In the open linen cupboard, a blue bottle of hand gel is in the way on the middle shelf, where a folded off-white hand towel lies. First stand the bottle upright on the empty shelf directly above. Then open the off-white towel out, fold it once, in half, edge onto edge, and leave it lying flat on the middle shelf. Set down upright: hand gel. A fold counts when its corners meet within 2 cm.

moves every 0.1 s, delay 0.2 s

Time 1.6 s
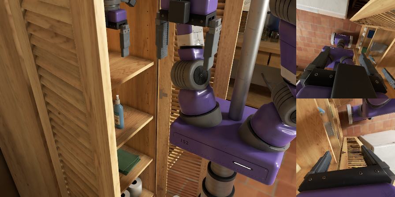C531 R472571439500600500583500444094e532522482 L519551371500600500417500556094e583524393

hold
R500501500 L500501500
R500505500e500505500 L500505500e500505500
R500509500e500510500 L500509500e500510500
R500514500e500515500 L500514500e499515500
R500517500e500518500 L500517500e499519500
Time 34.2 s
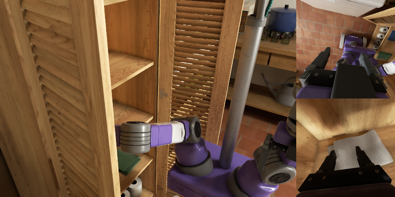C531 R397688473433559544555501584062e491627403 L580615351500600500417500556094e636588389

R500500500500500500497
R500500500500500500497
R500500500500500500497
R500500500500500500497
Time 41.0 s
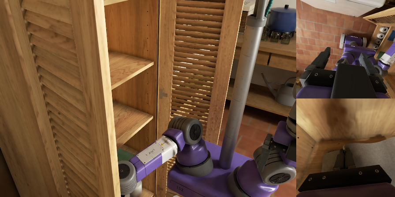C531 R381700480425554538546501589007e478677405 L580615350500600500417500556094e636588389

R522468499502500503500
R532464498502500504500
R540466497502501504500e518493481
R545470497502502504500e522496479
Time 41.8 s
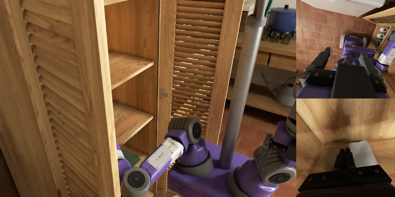C531 R408677479421545542547500588007e489673394 L580615350500600500417500556094e636588389

R552491505501519501500
R551493505501520501500e542479480 Le500499500
R546496503501520500500
R540498502500519500500
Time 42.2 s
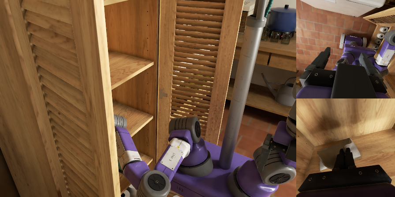C531 R430672480432543560566500575007e504666384 L580615351500600500417500556094e636589389

R535499505500519500500
R534499510500520500500e512506497 Le500500499
R534499520500520500500e498507499
R533500528500519500500
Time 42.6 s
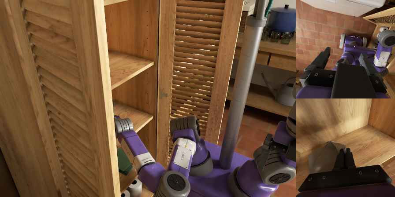C531 R449671482454543578586500551007e519662378 L580615350500600500417500556094e636588389

R531502534500519499500
R528502536500518499500
R520504542499512500500
R510506547e459467522
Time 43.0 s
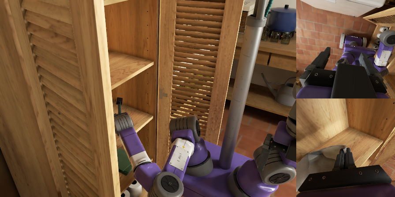C531 R461671494474543586596499529007e514664380 L580615350500600500417500556094e636588389

R502508551499500499500e456455529
R497510552498497499500e452459538
R494511552498496499500e447487545
R490511552499495500500e446513549
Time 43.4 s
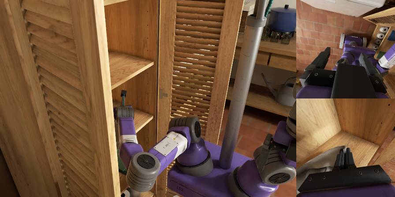C531 R464675518479546586597500524007e491647394 L580615350500600500417500556094e636588389

R482515549499490499500e450525554
R475517546498485499500e457525559
R471518544498482499500e464523560
R469519541497482499500e472518561
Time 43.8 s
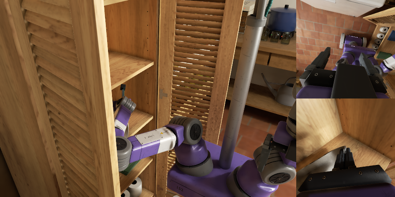C531 R459681537471548583594499533007e473653410 L580615350500600500417500556094e636588389

R470521539496483499500
R473523536495484500500
R479521528491488504500
R485520519487493507500
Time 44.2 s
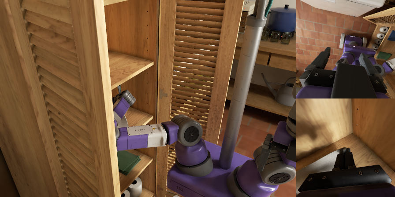C531 R445690557451554569582501557007e459660443 L580615350500600500417500556094e636588389

R488519514485496507500
R490518513485496507500
R493515511488497506500e502496532
R496510507491498504500e502500522
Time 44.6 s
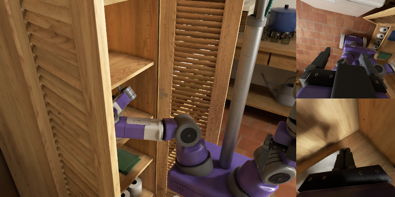C531 R440699564441561553576521561007e459656461 L580615350500600500417500556094e636588389

R497505503
hold
hold
hold
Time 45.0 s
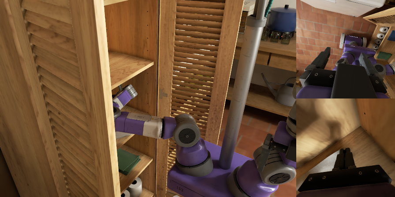C531 R438701566438563547574529560007e459656466 L580615350500600500417500556094e636588389

hold
hold
hold
hold
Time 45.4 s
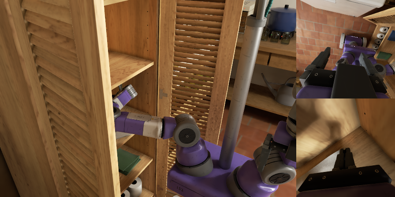C531 R438701566438563547574529560007e459656466 L580615350500600500417500556094e636588389

hold
R500500500500500501529
hold
hold
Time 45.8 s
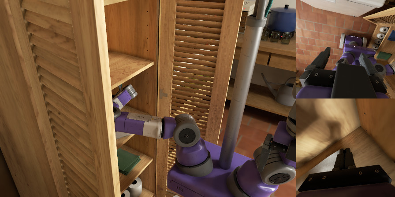C531 R438701566438563547574529560007e459656466 L580615350500600500417500556094e636588389

hold
hold
hold
hold
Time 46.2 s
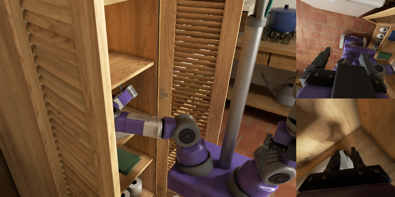C531 R439701566437562547574529560036e459656466 L580615350500600500417500556094e636588389

hold
hold
hold
hold
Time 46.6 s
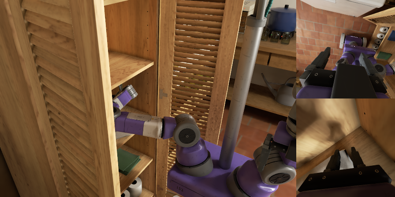C531 R439701566437562547574529560036e459656466 L580615350500600500417500556094e636588389

R501495500503500498500
R502490499506501496500
R503485498510502495500
R504482498513502493500
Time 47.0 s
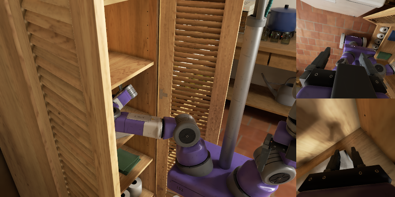C531 R439700566439562549575526561036e459656466 L580615351500600500417500556094e636588389

R504481496514502492500
R505482492514503493500
R508484480509507495500
R511487466502511497500e506496450
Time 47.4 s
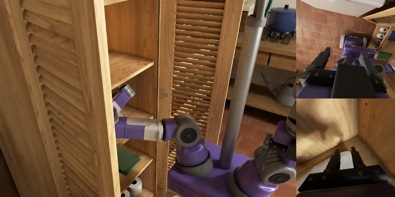C531 R441692564448557564579504561036e458659453 L580615351500600500417500556094e636588389

R513491457498513498500
R513495454497514499503
R513497453497515499500
R513496452497515499500e528483445
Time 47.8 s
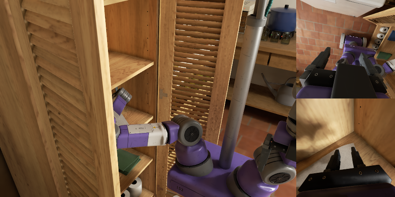C531 R446687547462558572589501546036e463654430 L580615351500600500417500556094e636588389

R514497452497514498500e531487449
R514497452497514498500e532494455
R512496454497514499500e531504459
R512497458497513499500e527515466
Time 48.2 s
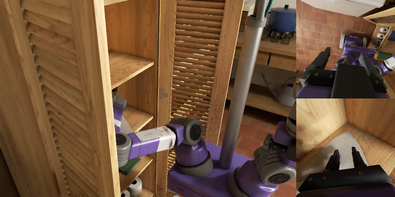C531 R452686526479562576596500527039e476649407 L580615351500600500417500556094e636588389

R510498467498511499500
R508499477498508499500
R504500488
R501500496
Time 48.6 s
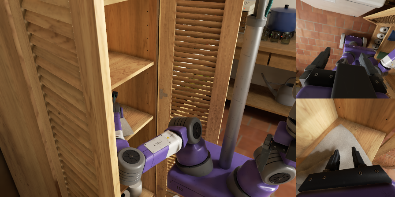C531 R457684511491564576599500511039e486655396 L580615350500600500417500556094e636588389

R500501499500501499500
R500501500
hold
hold
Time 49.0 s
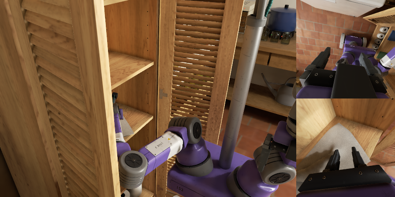C531 R457684510493564576600499510039e486656395 L580615350500600500417500556094e636588389

Re497512502
Re494528503
Re493537506
Re493536509
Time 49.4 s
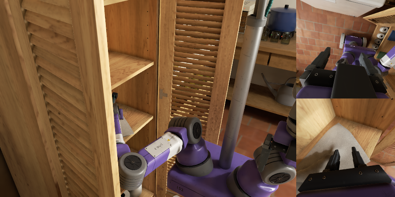C531 R457684510493564576600499510039e485662396 L580615350500600500417500556094e636588389

Re494532510
Re496520508
R500501500
hold
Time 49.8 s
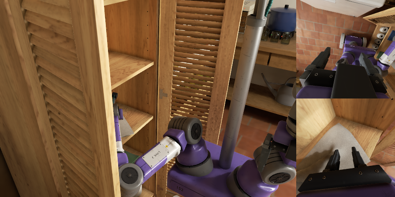C531 R457684510493564576600499510039e483673399 L580615351500600500417500556094e636588389

hold
R504504501498503501500
R508508503496507501500e496489502
R512511504495510501500e495484503
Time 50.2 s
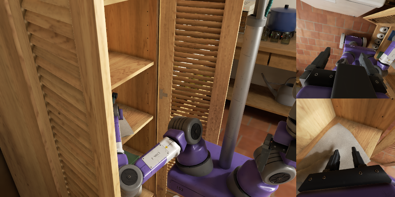C531 R457685510494565576600500508039e483675400 L580615350500600500417500556094e636588389

R514514504494513501500
R516516505493514501500
R517516505492515501500
R516516504492515501500
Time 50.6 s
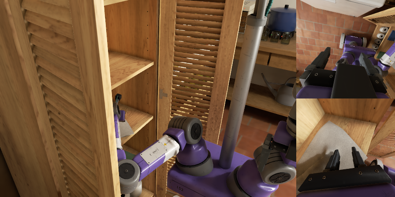C531 R463691512506572569599501490039e479671403 L580615350500600500417500556094e636588389

R514516503493513501500
R511518503495509500500
R507519502497506500500e496509506
R503520501e499512504
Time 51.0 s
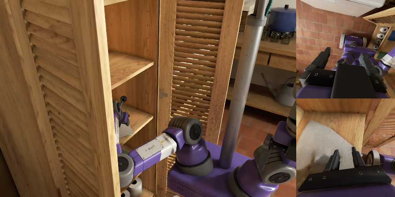C531 R470698514517578559596500471039e475670408 L580615351500600500417500556094e636588389

R501518500e502511500
R501511500 L500500500
hold
hold
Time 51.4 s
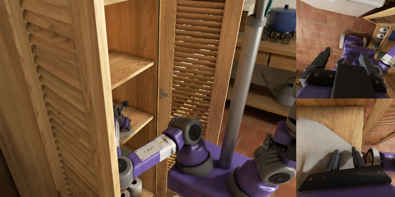C531 R471705514519579558595500469039e475674408 L580615351500600500417500556094e636588389

hold
hold
R500501500
R500502500
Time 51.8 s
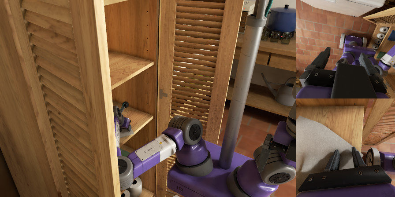C531 R471705514519579558595500469039e475674408 L580615350500600500417500556094e636588389

hold
hold
hold
R502502502499498500500
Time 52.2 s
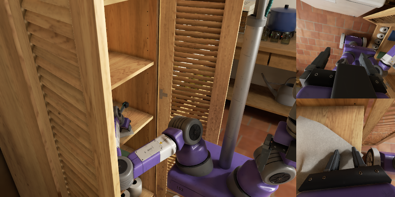C531 R471705514519579558595500469039e475675408 L580615350500600500417500556094e636588389

R507502507498494500500
R514502513497490500500
R519503518496487500500
R521503520496484500500
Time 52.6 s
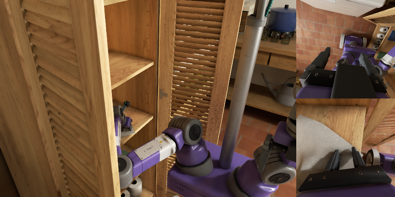C531 R472706516515580558597500475039e475673409 L580615350500600500417500556094e636588389

R521503521496483500500
R519504521496483500500
R517504520495483499500
R515504518495483498500
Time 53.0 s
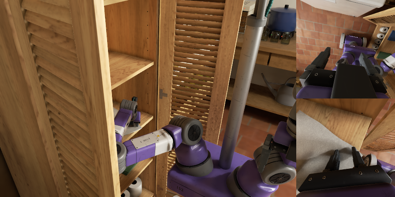C531 R481706525499584554600500502039e467662420 L580615350500600500417500556094e636588389

R513505517495484499500
R511505515496486499500
R509505512497489499500
R506504508498494499500
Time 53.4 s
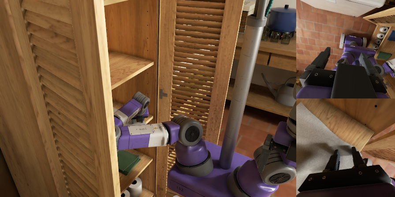C531 R486706531488587548597501523039e462656433 L580615350500600500417500556094e636588389

R504504504499498499500
hold
hold
hold
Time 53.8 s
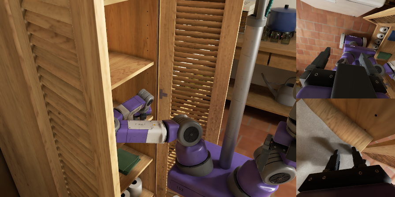C531 R487706534485588545595501530039e460653442 L580615350500600500417500556094e636588389

hold
hold
R500490501502501499500
R498479500504503499497
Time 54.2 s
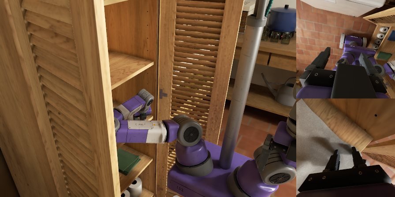C531 R487706534485588545595501530039e460653442 L580615350500600500417500556094e636588389

R489470493507504501500e508497470
R480466483509503502500e513506455
R470473473510501503500e520515443
R464484468510499503494e526524439
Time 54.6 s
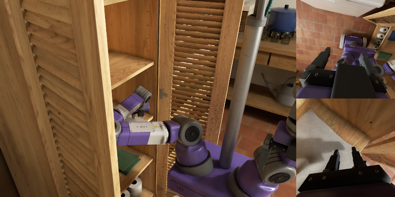C531 R483694530486584553597499526039e464652429 L580615351500600500417500556094e636588389

R461489465510497503500e532528441
R461489464510497503497e536528447
R462489463510497503500e538529455
R463491463509496503500e536529465
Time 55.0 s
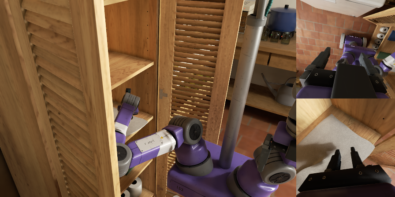C531 R467688515481574565596499529030e477663405 L580615350500600500417500556094e636588389

R464494463507491503500e535511470
R466497463504485502500e533493473
R469498461503483502500
R469499461503482503500e531491480
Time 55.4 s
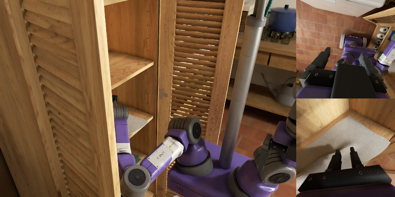C531 R453685501471566570592500538030e489670393 L580615350500600500417500556094e636588389

R469500460502482503500e527491485
R469499460502482502500e522499489
R470499460503482502500e522496490
R470500460503482503500e521491491
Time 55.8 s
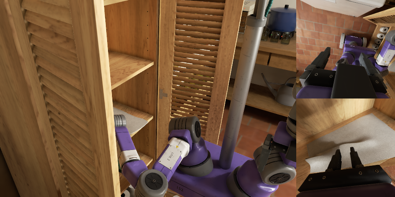C531 R438684481449561560577501564030e505667383 L580615350500600500417500556094e636588389

R471499460503482503500e517495494
R473499463502483502500e510505496
R478499470502487502500e507505498
R485500479502491501500e504505499
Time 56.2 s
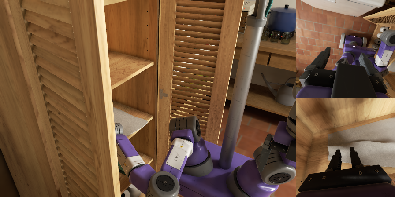C531 R426684466434557549560500580030e511665381 L580615350500600500417500556094e636588389

R492499489500495501500
hold
hold
hold
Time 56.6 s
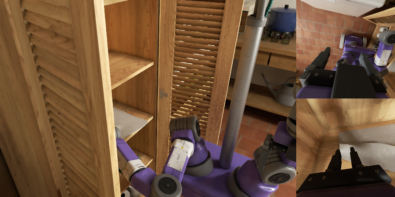C531 R421684458428555542550500587030e513667380 L580615350500600500417500556094e636588389

R495507503499503498500
R488515506497506495500
R482523509495509492500
R480527510493510491500e469495514
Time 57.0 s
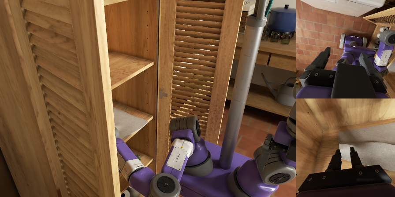C531 R418687460432559544554500584030e510665381 L580615350500600500417500556094e636588389

R484528508494508493500
R489527506497506495500
R495524502
R498521501
